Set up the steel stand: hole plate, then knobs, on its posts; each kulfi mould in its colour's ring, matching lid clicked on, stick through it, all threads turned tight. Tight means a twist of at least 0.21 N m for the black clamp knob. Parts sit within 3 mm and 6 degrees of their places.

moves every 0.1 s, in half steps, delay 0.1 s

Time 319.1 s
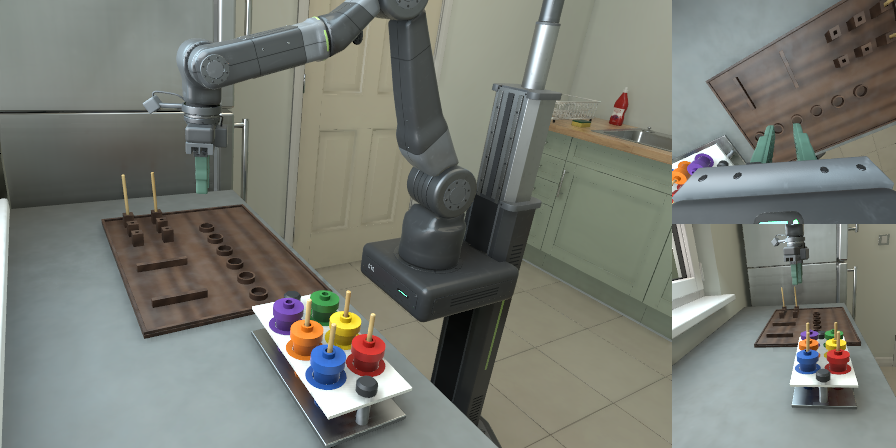C523 R440584481500600499485501599026e522489500

R432502589
R434502588
R434502588
R435500590
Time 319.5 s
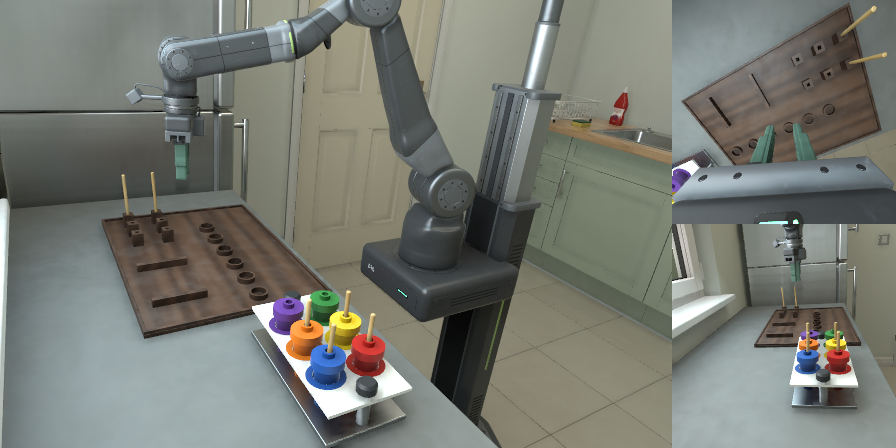C523 R425584500500600499486501599026e510494506

R435502590
R434502588
R435506586
R441510580
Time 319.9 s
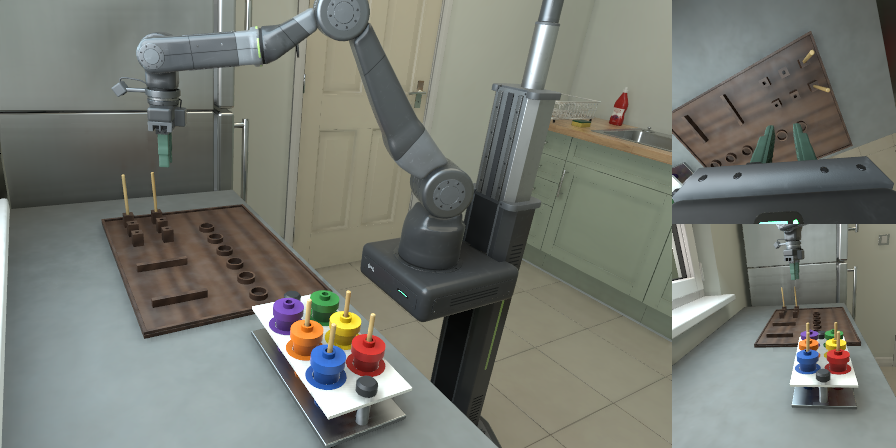C523 R410585520500600499485501599026e498503513

R455518564
R467524546
R482522525
R493518511
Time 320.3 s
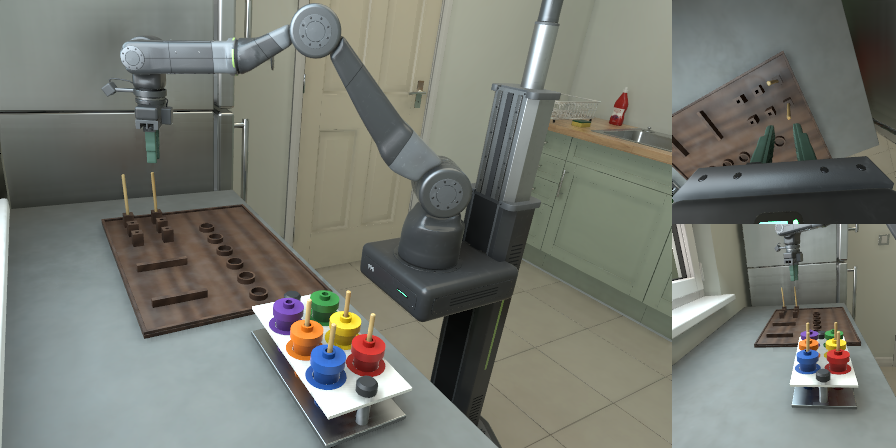C523 R401590533500600500486501599026e490510518

R501510502
hold
hold
hold
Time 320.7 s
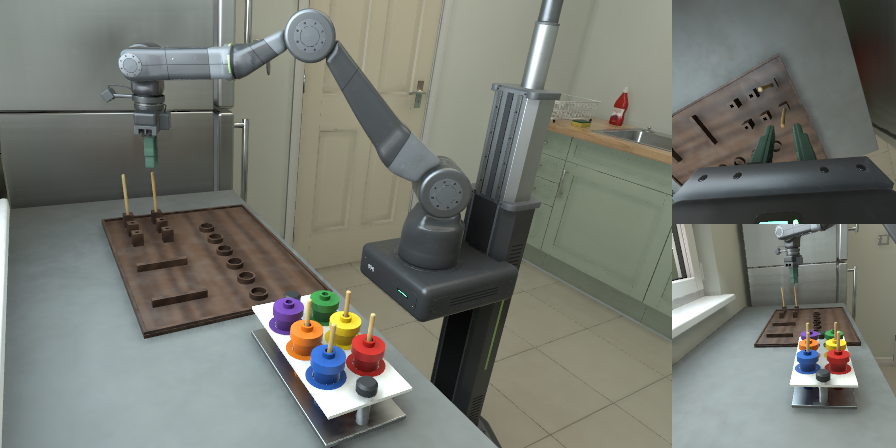C523 R400592533500600500486500599026e489511518

hold
hold
R503496498
R504496495
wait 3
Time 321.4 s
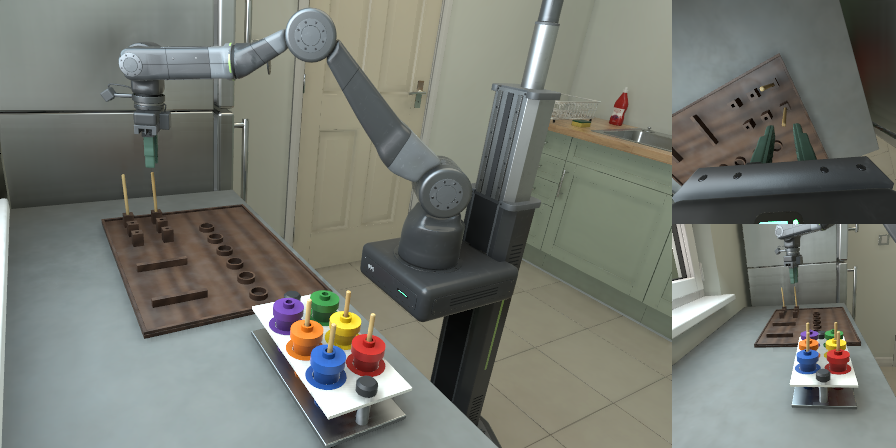C523 R400592533500600500486500599026e489511518

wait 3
R504508500
R504520500
R502534499
R503544501
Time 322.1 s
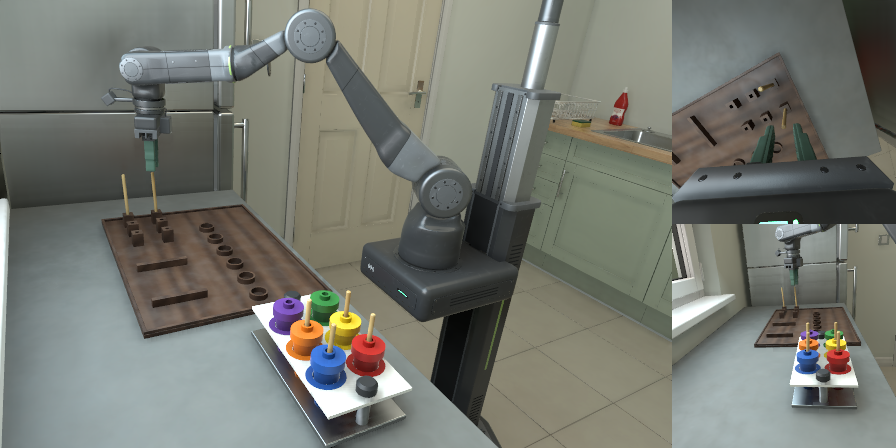C523 R400596533500600500486500599026e488512518

R504544500
R504534500
R503522498
R502512499
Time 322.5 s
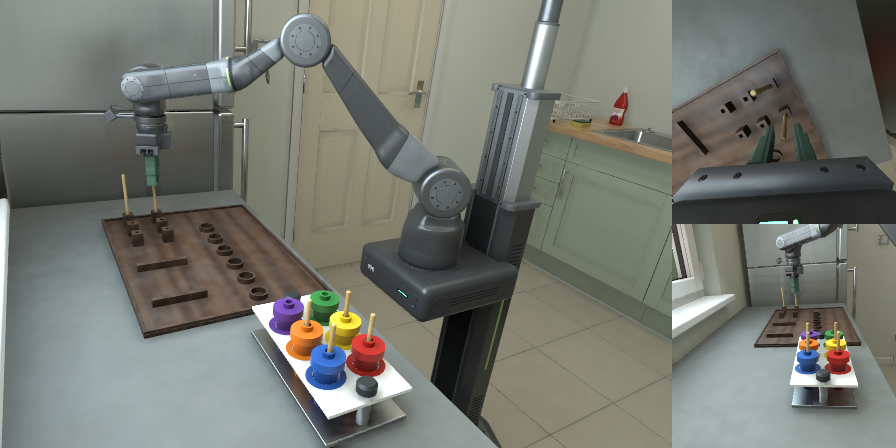C523 R401604533500600500486500599026e487514518

hold
R503500501
R504498500500500500474
hold
hold
